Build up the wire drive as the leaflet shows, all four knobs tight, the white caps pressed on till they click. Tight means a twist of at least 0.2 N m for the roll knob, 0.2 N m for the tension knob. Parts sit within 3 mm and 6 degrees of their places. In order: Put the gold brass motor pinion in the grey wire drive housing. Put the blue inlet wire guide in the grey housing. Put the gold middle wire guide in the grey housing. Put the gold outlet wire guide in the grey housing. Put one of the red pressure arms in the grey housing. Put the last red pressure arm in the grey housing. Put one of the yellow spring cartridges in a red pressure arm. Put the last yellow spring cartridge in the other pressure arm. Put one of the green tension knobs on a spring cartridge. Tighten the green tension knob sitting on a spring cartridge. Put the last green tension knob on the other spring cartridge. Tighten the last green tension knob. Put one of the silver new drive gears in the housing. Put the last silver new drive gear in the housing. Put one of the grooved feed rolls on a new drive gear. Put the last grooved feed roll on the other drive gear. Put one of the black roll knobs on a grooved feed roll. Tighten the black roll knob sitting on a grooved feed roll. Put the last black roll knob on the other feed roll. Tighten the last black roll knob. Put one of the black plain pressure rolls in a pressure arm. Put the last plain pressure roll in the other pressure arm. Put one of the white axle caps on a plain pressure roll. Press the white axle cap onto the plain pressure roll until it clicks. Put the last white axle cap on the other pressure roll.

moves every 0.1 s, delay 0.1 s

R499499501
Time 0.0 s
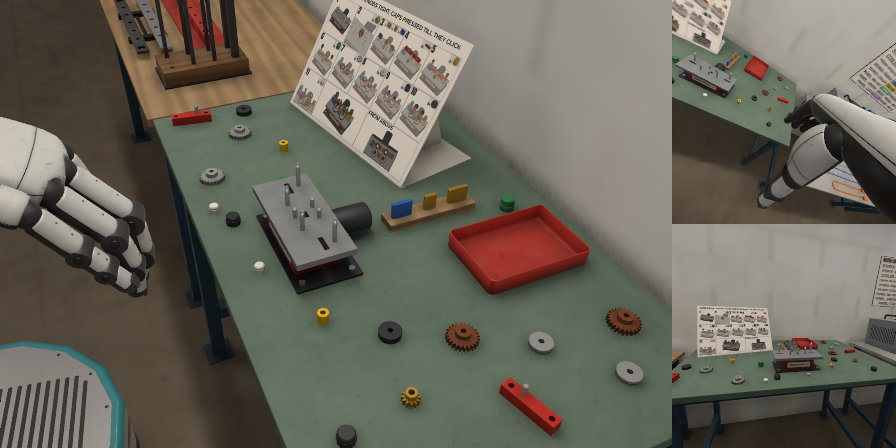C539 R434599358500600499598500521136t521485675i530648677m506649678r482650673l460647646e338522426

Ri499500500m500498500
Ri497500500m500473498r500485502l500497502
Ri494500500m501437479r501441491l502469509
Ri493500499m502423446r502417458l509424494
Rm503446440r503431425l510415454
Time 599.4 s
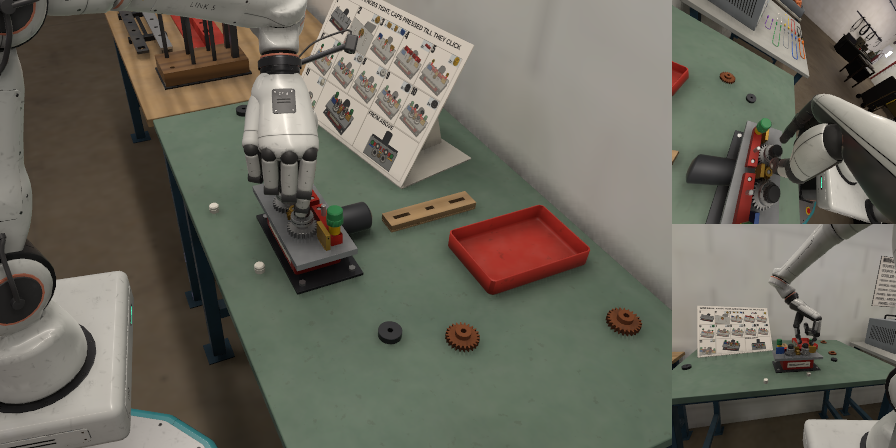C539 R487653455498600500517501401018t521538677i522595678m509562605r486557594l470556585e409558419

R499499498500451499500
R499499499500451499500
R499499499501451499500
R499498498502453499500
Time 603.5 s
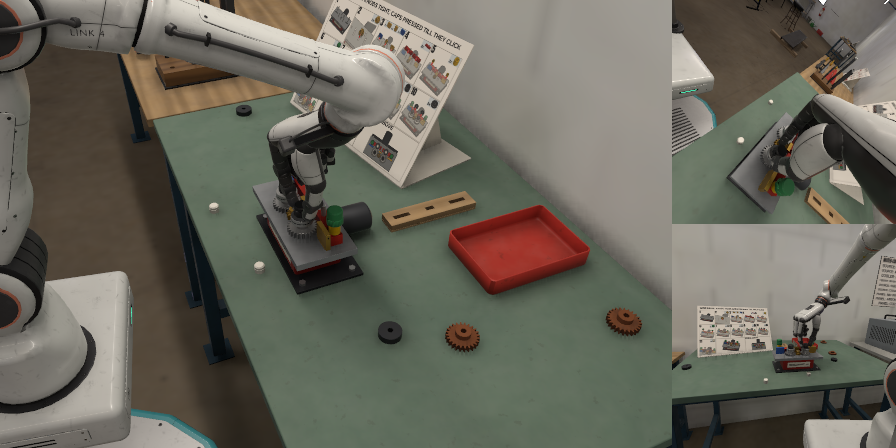C539 R486656456501600501442500582011t521542677i522587679m509562606r486557594l470556585e416558407

Rt501513497i501491497m500499495r500500496l501500496
R500499499500505500500t501513497r500500496
R499499499500513500500i502490497m500500495r500500496l501501496
R499499499500522500500m500500495r500500496l501501496
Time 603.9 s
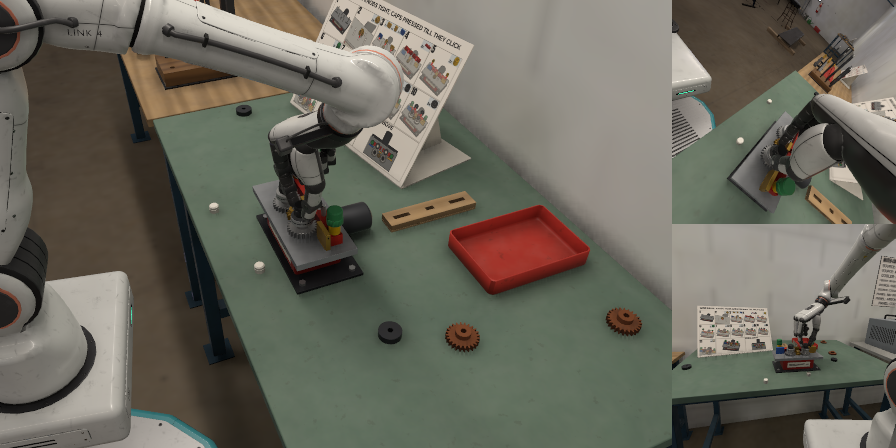C539 R487656456501600501447500585008t521545677i522587678m509561601r486557590l470556581e415558407

R499499499500529500500t501512497i502489497r500501496
R499499499500535499500m500500496r500501496l500501497
R499499499500538498500t502512497m500500496r500501496l500500497
R499499499501539498500m500500496r500501496l500501497
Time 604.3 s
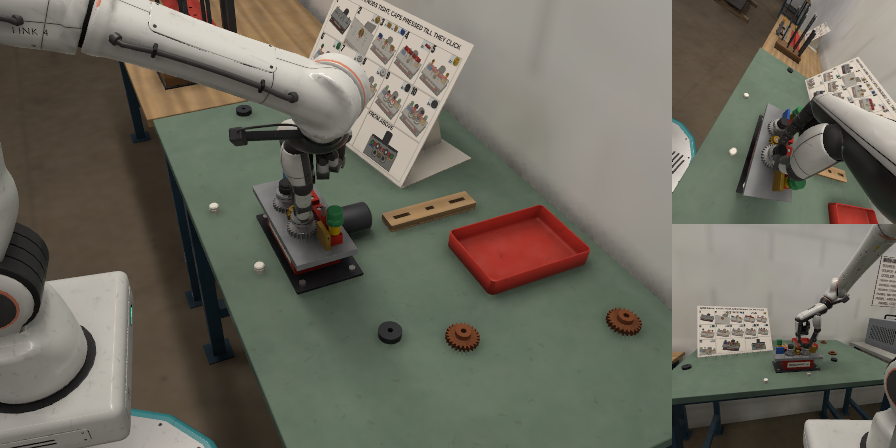C539 R487656457500600499491501600008t520545677i523587678m509562596r486558585l470557577e404555404

R499499498501537498500m500500496r500501496l500501497
R499499498500535498500
R499499499500532498500t503511497i501488496m500501497r499502498l500501498
R499499499500527498500
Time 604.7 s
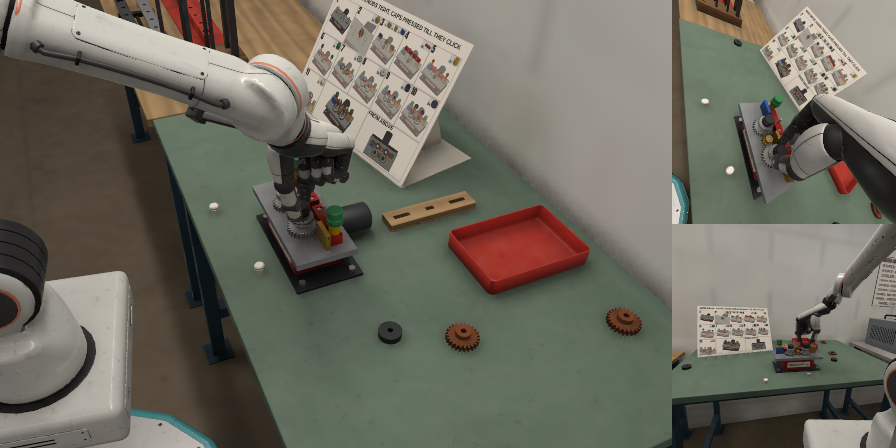C539 R487656457500600499544501590007t521546676i523588679m509562591r486558581l470558573e387554400

R499499498500524499500m500502498r499502499l500501499
R499499498500522499500
R499499499499520499500
R499499499499518499500
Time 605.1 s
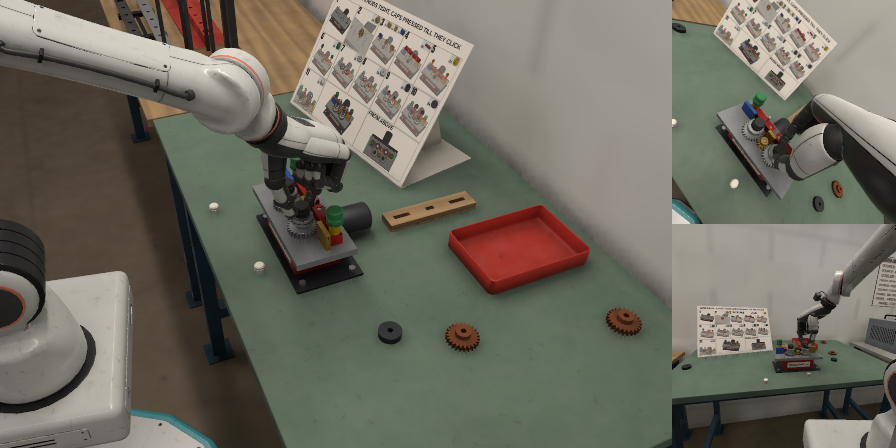C539 R487656456500600500573500568008t522547676i522588678m509564589r486560579l469560572e377555396

R499499498499516499500
R499499498499515499500t501509498
R499499498499515499500
R499499498499515500500
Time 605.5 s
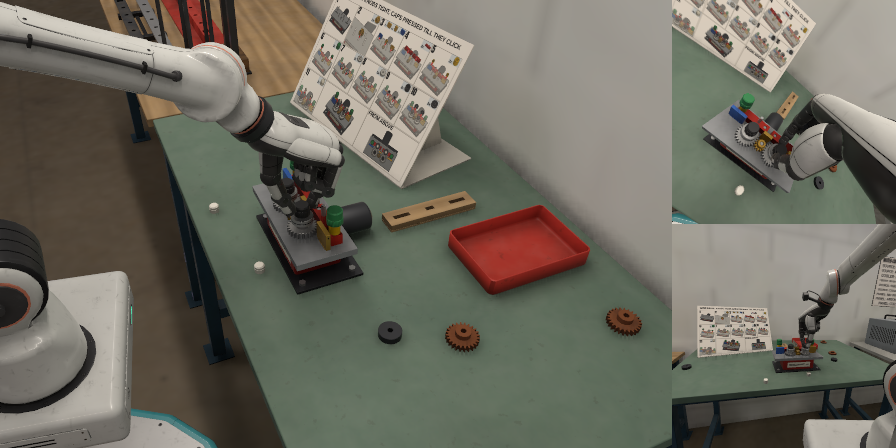C539 R488656456500600499588500548008t522547676i522588678m509564589r486560579l469560572e373556393

R499499498499515500500
R499499498499516500500
R499500498499518500500
R499500498499521500500
